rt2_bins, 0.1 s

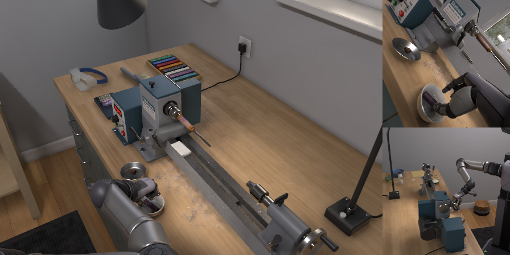R 468 -290 50, 23 -13 -97, 84 -47 26, 16, tips 13 19 105, 13 59 106, 6 35 59, -8 33 54. Camera -163 -558 817, 78 18 -60, 22 -98 0

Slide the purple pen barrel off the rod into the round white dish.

0 125 131 144 125 122 128 179 128 128 128 128 128 128 128 128 129 128 128 128
